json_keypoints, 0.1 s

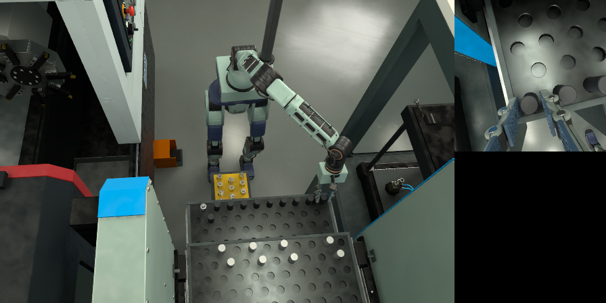R 661 232 314, 26 -2 -97, -5 -100 0, 34. Base. Camera 1144 -276 1723, -46 10 -88, 13 99 4
{"arm": {"points": [629.6, 234.2, 429.4, 662.2, 259.3, 313.5, 659.6, 205.2, 313.7]}, "base": [0.0, 0.0, 0.000]}

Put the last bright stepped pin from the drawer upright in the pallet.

{"arm": {"points": [630.5, 233.7, 446.9, 663.2, 260.8, 330.9, 660.3, 202.8, 331.1]}, "base": [0.1, -0.1, 0.000]}
